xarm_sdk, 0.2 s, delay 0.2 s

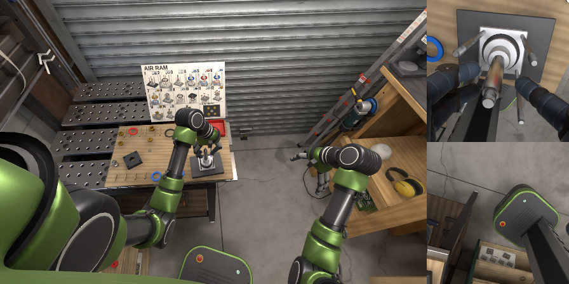R 500 -225 181, 0 0 -100, -71 -70 0, 126, tips 0 -75 146, 12 74 147, -12 74 147. L 501 172 141, -4 8 -100, 45 -89 -9, 33, tips 0 25 146, 12 -25 147, -12 -24 147. Base. Camera 102 20 859, 53 16 -83, 29 -96 0
right.set_servo_cartesian([500.3, -224.6, 180.8, 179.9, 0.0, -45.2])
right.set_gripper_position(850)
right.move_thumb(0.0, -74.9, 145.6)
right.move_index(11.5, 73.7, 146.7)
right.move_middle(-11.5, 73.7, 146.7)
left.set_servo_cartesian([501.3, 171.9, 140.7, -174.7, 0.1, 26.8])
left.set_gripper_position(220)
left.move_thumb(0.0, 25.1, 145.7)
left.move_index(11.5, -25.0, 146.9)
left.move_middle(-11.5, -24.2, 146.6)
base.move(0.0, 0.0, 0.0)

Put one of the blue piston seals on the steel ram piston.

right.set_servo_cartesian([500.3, -224.4, 180.9, 179.9, 0.1, -45.2])
right.move_index(11.5, 73.6, 146.8)
right.move_middle(-11.5, 73.6, 146.8)
left.set_servo_cartesian([501.2, 172.2, 164.7, -174.8, 0.1, 26.8])
left.set_gripper_position(228)
left.move_thumb(0.0, 25.3, 146.0)
left.move_index(11.5, -25.7, 147.2)
left.move_middle(-11.5, -24.8, 146.7)
base.move(-0.1, 0.0, 0.0)
